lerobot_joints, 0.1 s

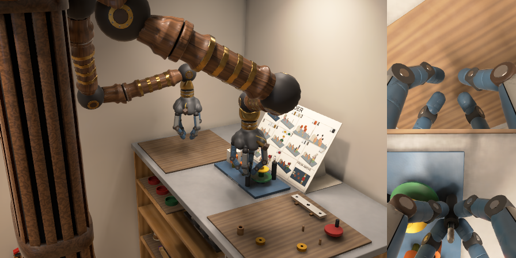R joints 23 63 -108 86 61 -72 -61, 621 5 80, 2 0 -100, -70 72 -1, 17, tips 0 -19 176, 18 0 176, 1 18 176, -18 1 176. L joints 85 29 -89 105 30 -104 26, 550 392 108, 0 0 -100, -97 -25 0, 33, tips 0 26 178, 27 0 179, 0 -26 178, -27 0 179. Torso joints 603. Base. Camera -222 -1219 826, 41 83 -36, 89 -45 -1
{"right_j1.pos": 22.6, "right_j2.pos": 63.1, "right_j3.pos": -107.8, "right_j4.pos": 86.5, "right_j5.pos": 61.5, "right_j6.pos": -71.9, "right_j7.pos": -61.4, "right_grip.pos": 9, "right_thumb_x.pos": 0.0, "right_thumb_y.pos": -18.7, "right_thumb_z.pos": 176.1, "right_index_x.pos": 18.5, "right_index_y.pos": -0.5, "right_index_z.pos": 176.0, "right_middle_x.pos": 0.8, "right_middle_y.pos": 18.2, "right_middle_z.pos": 176.0, "right_ring_x.pos": -18.1, "right_ring_y.pos": 0.8, "right_ring_z.pos": 175.8, "left_j1.pos": 84.9, "left_j2.pos": 28.8, "left_j3.pos": -88.8, "left_j4.pos": 105.1, "left_j5.pos": 29.7, "left_j6.pos": -103.6, "left_j7.pos": 26.0, "left_grip.pos": 17, "left_thumb_x.pos": 0.0, "left_thumb_y.pos": 26.4, "left_thumb_z.pos": 178.4, "left_index_x.pos": 26.9, "left_index_y.pos": 0.1, "left_index_z.pos": 179.1, "left_middle_x.pos": 0.3, "left_middle_y.pos": -26.4, "left_middle_z.pos": 178.5, "left_ring_x.pos": -26.8, "left_ring_y.pos": -0.2, "left_ring_z.pos": 178.7, "t1.pos": 603.2, "forward.pos": 0.0, "left.pos": 0.0, "turn_left.pos": 0.0}

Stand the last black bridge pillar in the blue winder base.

{"right_j1.pos": 22.8, "right_j2.pos": 63.3, "right_j3.pos": -107.7, "right_j4.pos": 86.9, "right_j5.pos": 61.6, "right_j6.pos": -72.2, "right_j7.pos": -61.2, "right_grip.pos": 11, "right_thumb_x.pos": 0.0, "right_thumb_y.pos": -20.8, "right_thumb_z.pos": 176.0, "right_index_x.pos": 20.7, "right_index_y.pos": -0.4, "right_index_z.pos": 175.9, "right_middle_x.pos": 0.8, "right_middle_y.pos": 20.1, "right_middle_z.pos": 175.9, "right_ring_x.pos": -21.2, "right_ring_y.pos": 0.7, "right_ring_z.pos": 175.3, "left_j1.pos": 84.9, "left_j2.pos": 28.8, "left_j3.pos": -88.8, "left_j4.pos": 105.1, "left_j5.pos": 29.7, "left_j6.pos": -103.6, "left_j7.pos": 26.0, "left_grip.pos": 17, "left_thumb_x.pos": 0.0, "left_thumb_y.pos": 26.3, "left_thumb_z.pos": 178.4, "left_index_x.pos": 27.3, "left_index_y.pos": 0.1, "left_index_z.pos": 179.6, "left_middle_x.pos": 0.4, "left_middle_y.pos": -26.3, "left_middle_z.pos": 178.4, "left_ring_x.pos": -26.2, "left_ring_y.pos": -0.1, "left_ring_z.pos": 178.6, "t1.pos": 603.2, "forward.pos": 0.1, "left.pos": -0.1, "turn_left.pos": 0.0}
